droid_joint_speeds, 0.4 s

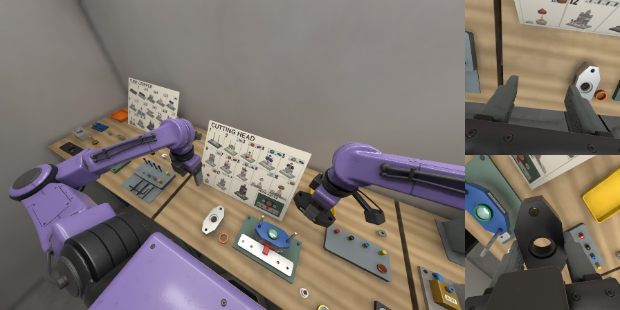R joints 141 24 49 115 -30 -73 16, 413 -79 207, 0 0 -100, 93 -37 0, 56. L joints 147 99 41 138 -45 -126 -96, 336 335 171, 0 0 -100, -6 -100 0, 66. Torso joints 786. Base. Camera 120 39 652, 59 33 -73, 49 -87 0

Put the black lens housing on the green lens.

[0.06, -0.22, 0.45, 0.14, 0.21, -0.06, -0.18, 0.53, 0.00, -0.01, -0.01, -0.01, 0.00, 0.01, -0.01, 0.30, 0.000, 0.000, 0.000, 0.000]
